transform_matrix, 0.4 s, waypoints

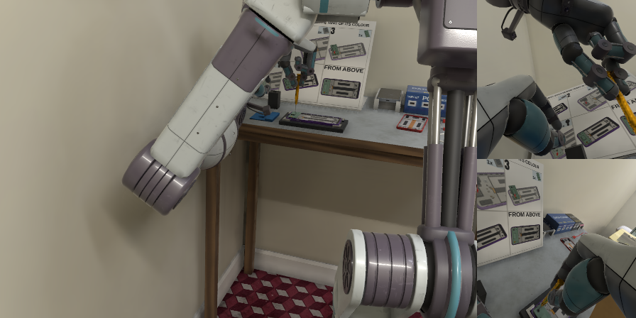R 632 249 937, 14 -8 -99, 31 -94 12, 0, tips 22 46 153, 25 67 155, 9 56 78. L 705 348 906, 88 -31 -36, -41 -10 -91, 0, tips 22 -45 154, 25 -71 155, 9 -55 93. Base. Camera -818 214 1254, 92 13 -37, 15 -99 3
right matrix: 0.940 0.310 0.141 0.632 0.323 -0.943 -0.080 0.249 0.108 0.121 -0.987 0.937; gripper: 0.000; thumb: 0.022 0.046 0.153; index: 0.025 0.067 0.155; middle: 0.009 0.056 0.078
left matrix: -0.247 -0.408 0.879 0.705 -0.944 -0.104 -0.313 0.348 0.219 -0.907 -0.359 0.906; gripper: 0.000; thumb: 0.022 -0.045 0.154; index: 0.025 -0.071 0.155; middle: 0.009 -0.055 0.093
base: 0.000 0.000 0.000

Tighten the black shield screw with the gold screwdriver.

right matrix: 0.986 0.115 0.118 0.632 0.127 -0.987 -0.101 0.250 0.105 0.114 -0.988 0.934; thumb: 0.025 0.065 0.147; index: 0.028 0.049 0.148; middle: 0.009 0.056 0.079
left matrix: -0.247 -0.408 0.879 0.706 -0.944 -0.104 -0.313 0.349 0.219 -0.907 -0.359 0.906; gripper: 0.001; index: 0.024 -0.071 0.156
